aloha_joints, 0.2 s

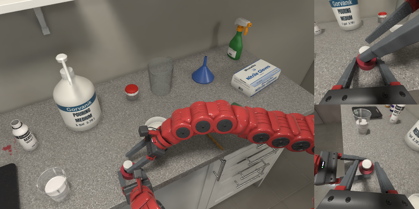R joints -20 31 -19 3 13 -20 165, 561 461 70, 22 69 -69, 95 -30 0, 49. L joints 61 9 5 31 63 -33 155, 560 470 17, 88 -6 -47, -7 -100 0, 56. Torso joints 585. Camera 153 552 746, 64 -31 -71, -45 -89 -2
[1.057, 0.154, 0.083, 0.537, 1.100, -0.568, 2.702, 0.70, -0.349, 0.541, -0.333, 0.060, 0.228, -0.356, 2.880, 0.61, 0.585]

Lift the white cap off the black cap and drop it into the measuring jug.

[1.056, 0.154, 0.084, 0.536, 1.099, -0.568, 2.701, 0.58, -0.388, 0.543, -0.311, 0.043, 0.243, -0.334, 2.860, 0.61, 0.585]
